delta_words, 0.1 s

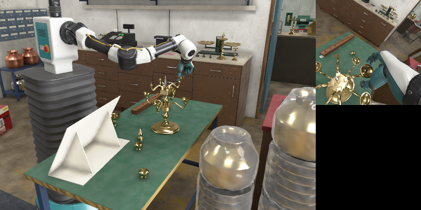R 125 429 1513, -24 97 6, 31 2 95, 66, tips 15 6 124, 23 87 125, 6 87 125, -10 40 66, -21 40 59. Base. Camera 740, 0 37 93, 100 1 0

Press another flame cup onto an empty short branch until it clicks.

R right 4 up 24 away 6 cw 1 open 2t500499500i500501500m500501500r500499500l500499501 B500500500
